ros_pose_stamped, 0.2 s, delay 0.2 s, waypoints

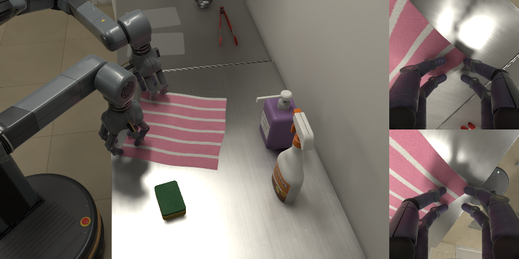R 456 288 932, -13 5 -99, -33 -94 0, 36, tips 22 -25 176, 22 30 176, -22 27 176, -22 -24 176. L 370 513 930, 4 11 -99, -95 32 0, 35, tips 22 28 175, 22 -27 175, -22 -26 176, -22 26 176. Camera 1036 -144 1791, -39 52 -76, 80 59 0
right_pose: {position: {x: 0.4562, y: 0.2880, z: 0.9316}, orientation: {x: -0.984, y: 0.167, z: 0.066, w: 0.013}}
right_gripper: {position: 0.0361}
right_thumb: {thumb_x: 0.0220, thumb_y: -0.0251, thumb_z: 0.1760}
right_index: {index_x: 0.0221, index_y: 0.0303, index_z: 0.1761}
right_middle: {middle_x: -0.0221, middle_y: 0.0265, middle_z: 0.1763}
right_ring: {ring_x: -0.0221, ring_y: -0.0238, ring_z: 0.1763}
left_pose: {position: {x: 0.3701, y: 0.5132, z: 0.9302}, orientation: {x: -0.581, y: 0.812, z: 0.035, w: 0.049}}
left_gripper: {position: 0.0354}
left_thumb: {thumb_x: 0.0219, thumb_y: 0.0281, thumb_z: 0.1754}
left_index: {index_x: 0.0221, index_y: -0.0265, index_z: 0.1750}
left_middle: {middle_x: -0.0221, middle_y: -0.0263, middle_z: 0.1757}
left_ring: {ring_x: -0.0221, ring_y: 0.0257, ring_z: 0.1758}

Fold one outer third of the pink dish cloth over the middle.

right_pose: {position: {x: 0.4581, y: 0.2949, z: 0.9273}, orientation: {x: -0.983, y: 0.166, z: 0.071, w: 0.011}}
right_gripper: {position: 0.0219}
right_thumb: {thumb_x: 0.0220, thumb_y: -0.0165, thumb_z: 0.1760}
right_index: {index_x: 0.0221, index_y: 0.0236, index_z: 0.1760}
right_middle: {middle_x: -0.0221, middle_y: 0.0167, middle_z: 0.1764}
right_ring: {ring_x: -0.0221, ring_y: -0.0141, ring_z: 0.1763}
left_pose: {position: {x: 0.3769, y: 0.5121, z: 0.9265}, orientation: {x: -0.587, y: 0.807, z: 0.033, w: 0.052}}
left_gripper: {position: 0.0246}
left_thumb: {thumb_x: 0.0219, thumb_y: 0.0217, thumb_z: 0.1763}
left_index: {index_x: 0.0221, index_y: -0.0211, index_z: 0.1761}
left_middle: {middle_x: -0.0221, middle_y: -0.0200, middle_z: 0.1757}
left_ring: {ring_x: -0.0221, ring_y: 0.0176, ring_z: 0.1758}
